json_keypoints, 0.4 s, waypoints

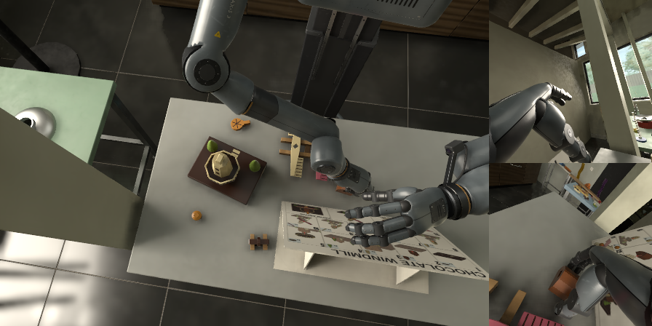R 338 124 21, -1 -1 -100, 4 100 -1, 68, tips 17 4 124, 27 89 125, 6 89 125, -13 41 67. L 491 82 360, 16 -83 -54, -62 35 -71, 96, tips 17 13 122, 29 -106 123, 6 -107 125, -18 -107 121. Base. Camera 647 -84 957, -29 -10 -95, -27 96 -2
{"right": {"points": [339.1, 125.0, 140.7, 336.3, 80.1, 21.0, 340.2, 168.3, 20.4], "thumb": [16.9, 4.1, 123.7], "index": [27.4, 89.0, 125.0], "middle": [5.6, 88.8, 125.1], "ring": [-13.1, 40.7, 66.5]}, "left": {"points": [472.1, 181.2, 425.0, 454.9, 102.0, 319.2, 526.6, 61.9, 401.1], "thumb": [16.9, 12.7, 121.9], "index": [29.1, -106.0, 123.5], "middle": [5.6, -107.0, 124.6], "ring": [-18.0, -107.0, 121.0]}, "base": [0.0, 0.0, 0.000]}

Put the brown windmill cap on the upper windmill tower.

{"right": {"points": [338.3, 124.1, 140.9, 336.4, 88.4, 20.9, 340.3, 160.0, 21.0], "thumb": [16.9, 14.3, 123.7], "index": [26.4, 79.9, 125.0], "middle": [5.6, 78.4, 125.1], "ring": [-13.3, 40.7, 66.6]}, "left": {"points": [471.3, 181.0, 425.6, 454.1, 101.9, 319.7, 525.8, 61.7, 401.6], "middle": [5.6, -106.9, 124.6]}, "base": [0.8, -0.1, 0.000]}
